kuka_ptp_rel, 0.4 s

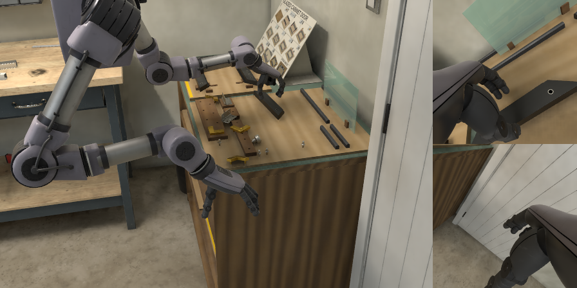R joints -42 14 136 0 -58 8, 257 -318 93, -1 -10 -100, 100 5 -2, 96, tips 15 -12 123, 26 105 124, 5 106 125, -16 106 122, -40 102 103. L joints 13 13 83 8 -60 7, 560 377 57, 0 0 -100, -99 -13 0, 54, tips 15 -12 124, 24 -81 125, 5 -81 125, -11 -40 66, -27 -38 60. Torso joints 598. Base. Camera 85 -1257 843, 13 85 -51, 98 -18 -4

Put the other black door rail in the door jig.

L: PTP_REL {A1 0.27, A2 -0.53, A3 -4.05, A4 -0.21, A5 3.76, A6 -0.60}
L: GRIP(42.8)
L: SET_thumb({thumb_x 0.1, thumb_y -5.1, thumb_z 0.0})
L: SET_index({index_x 0.1, index_y 5.8, index_z 0.2})
L: SET_middle({middle_x 0.0, middle_y 4.2, middle_z 0.0})
